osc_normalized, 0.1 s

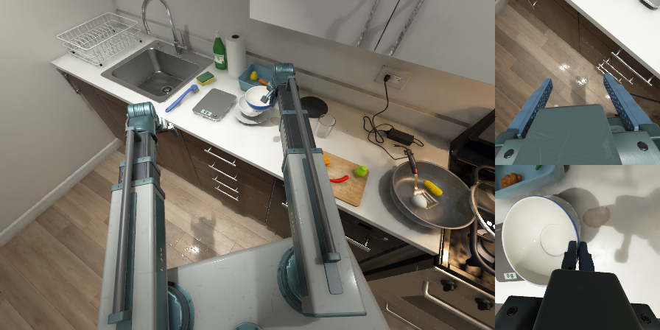R 761 -316 154, 40 -6 -92, -82 -48 -32, 4. L 674 169 158, 43 0 -90, 0 -100 0, 80. Camera 31 -18 822, 54 -13 -83, -24 -97 0

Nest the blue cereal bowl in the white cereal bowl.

[0.091, 0.041, -0.001, 0.007, -0.002, -0.018, 0.99, 0.001, 0.001, -0.002, 0.000, 0.000, 0.000, -1.00]
